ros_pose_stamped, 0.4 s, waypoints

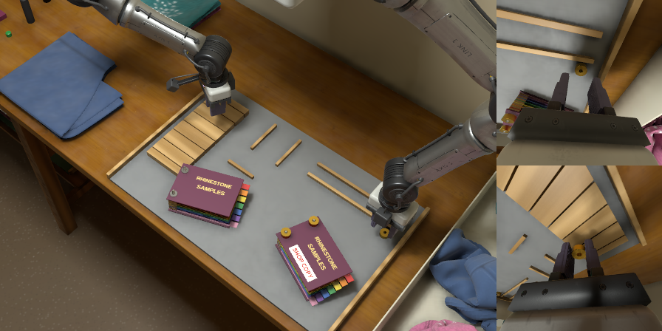R 17 -113 906, 0 0 -100, -48 -88 0, 22. L 9 396 881, 0 -1 -100, -1 100 -1, 34. Base. Camera 799 666 2185, -44 -38 -81, -65 76 0
right_pose: {position: {x: 0.0170, y: -0.1129, z: 0.9063}, orientation: {x: 0.969, y: -0.248, z: -0.001, w: 0.001}}
right_gripper: {position: 0.0215}
left_pose: {position: {x: 0.0092, y: 0.3964, z: 0.8808}, orientation: {x: -0.005, y: 1.000, z: -0.004, w: 0.002}}
left_gripper: {position: 0.0343}
base: {forward: 0.0000, left: 0.0000, turn_left: 0.000}

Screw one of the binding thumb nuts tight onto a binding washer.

right_pose: {position: {x: 0.1542, y: -0.0627, z: 0.9275}, orientation: {x: 0.971, y: -0.240, z: -0.001, w: 0.001}}
right_gripper: {position: 0.0003}
left_pose: {position: {x: 0.0090, y: 0.3968, z: 0.8809}, orientation: {x: -0.005, y: 1.000, z: -0.004, w: 0.002}}
base: {forward: 0.0000, left: -0.0001, turn_left: 0.000}
